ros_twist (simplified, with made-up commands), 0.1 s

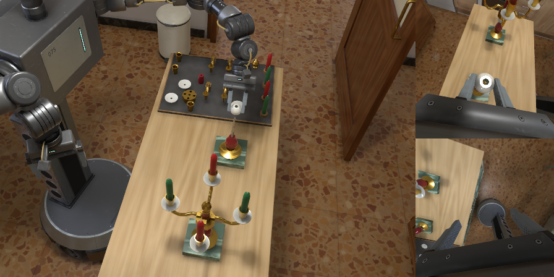R 360 -359 1240, 0 0 -100, -72 -70 0, 110. L 672 176 1095, 17 -59 -79, -96 -28 0, 38. Base. Camera 950 -783 2200, -23 57 -79, 91 41 4

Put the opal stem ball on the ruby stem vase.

right_twist: {linear: {x: 0.000, y: 0.000, z: 0.000}, angular: {x: 0.00, y: 0.00, z: 0.00}}
right_gripper: {position: 0.110}
left_twist: {linear: {x: -0.001, y: 0.000, z: -0.082}, angular: {x: 0.00, y: 0.00, z: 0.00}}
left_gripper: {position: 0.028}
cmd_vel: {linear: {x: 0.000, y: 0.000}, angular: {z: 0.00}}
